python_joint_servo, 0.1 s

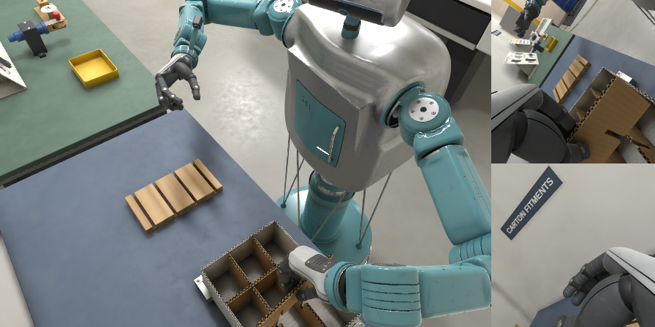R joints 79 66 -62 132 -128 19 -58, 480 -77 282, 0 99 -10, 100 0 0, 26, tips 15 26 125, 21 67 125, 5 67 125. L joints 72 67 -33 91 111 -93 -64, 496 362 175, 21 -3 -98, -7 100 -4, 1, tips 16 -37 124, 21 -54 125, 4 -53 126. Torso joints 230. Base. Camera 701 521 811, -34 -54 -77, -85 53 0
right.servo_j([1.375, 1.150, -1.087, 2.310, -2.231, 0.337, -1.019])
right.gripper.move(0.026)
right.move_thumb(0.015, 0.026, 0.125)
right.move_index(0.021, 0.067, 0.125)
right.move_middle(0.005, 0.067, 0.125)
left.servo_j([1.259, 1.165, -0.580, 1.588, 1.935, -1.620, -1.125])
left.gripper.move(0.001)
left.move_thumb(0.016, -0.037, 0.124)
left.move_index(0.021, -0.054, 0.125)
left.move_middle(0.004, -0.053, 0.126)
torso.move(0.230)
base.move(0.000, 0.000, 0.000)

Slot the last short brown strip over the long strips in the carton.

right.move_index(0.021, 0.066, 0.125)
right.move_middle(0.005, 0.066, 0.125)
left.servo_j([1.254, 1.161, -0.576, 1.576, 1.944, -1.638, -1.177])
left.gripper.move(0.000)
left.move_thumb(0.016, -0.046, 0.121)
left.move_index(0.020, -0.049, 0.123)
left.move_middle(0.005, -0.048, 0.124)
